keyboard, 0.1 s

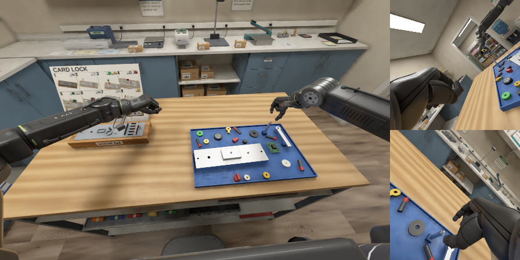R 355 406 455, 0 100 0, -9 0 100, 21, tips 13 16 104, 13 63 106, 5 37 62, -8 34 56, -18 33 50. L -153 377 452, 59 73 34, -67 68 -30, 0, tips 29 -55 85, 17 -35 54, 4 -34 54, -8 -32 49, -19 -32 46. Base. Head -5 48. Camera 548, 0 75 67, 100 0 0

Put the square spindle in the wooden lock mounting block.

R> d1 f10 s1
